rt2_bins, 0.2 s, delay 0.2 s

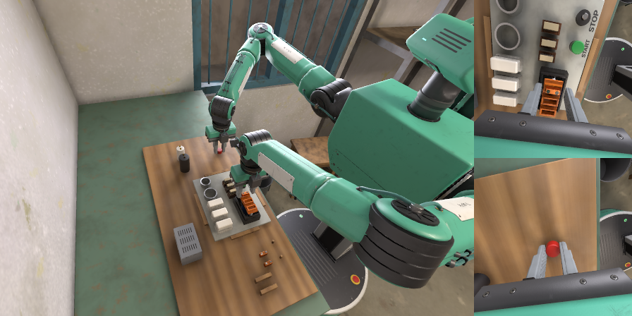R 389 -448 29, 0 0 -100, -99 15 0, 23. L 441 -180 96, 0 0 -100, -99 14 0, 39. Base. Camera 764 166 725, -43 -55 -71, -85 52 11

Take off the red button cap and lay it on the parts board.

0 127 128 128 128 128 128 165 128 128 128 128 128 128 216 128 128 128
